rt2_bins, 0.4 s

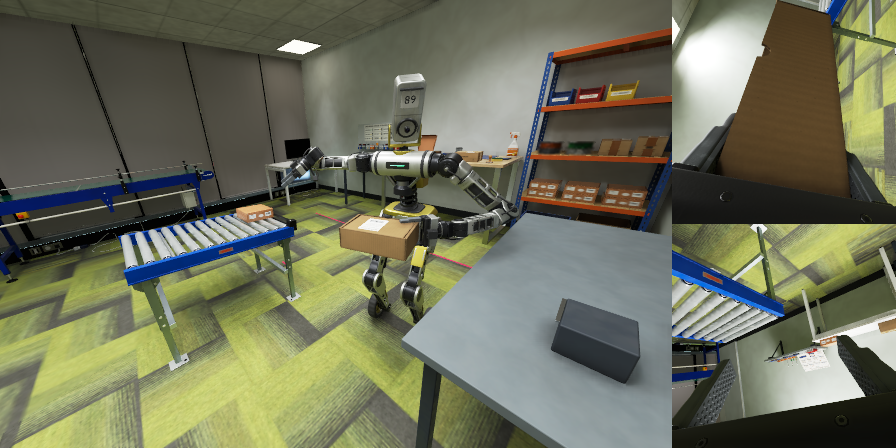R 458 -430 1060, 63 -53 -58, 64 77 0, 100. L 429 170 915, 63 -78 -1, 0 1 -100, 80. Base. Camera 1217 486 1282, -73 -58 -36, -61 79 -6

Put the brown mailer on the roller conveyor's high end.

0 129 128 128 128 128 128 24 128 128 128 128 128 128 92 128 128 107
